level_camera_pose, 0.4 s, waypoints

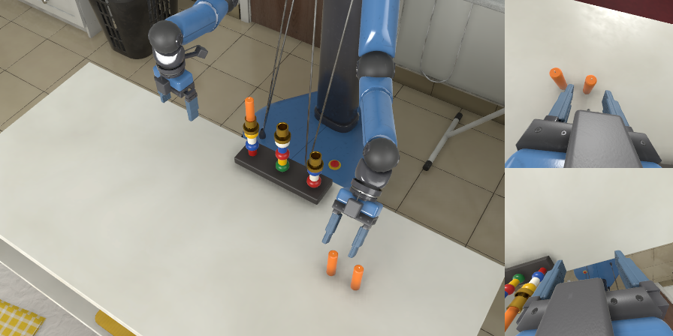R -234 1067 1067, 0 100 0, -74 0 67, 94. L 151 1137 680, -40 71 -58, -82 0 57, 56. Camera 1217, -3 78 62, 100 4 0
R441767517500600500426500567094 L538784420460571442418500557056

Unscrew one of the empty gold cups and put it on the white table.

L542778425460570442418500557056
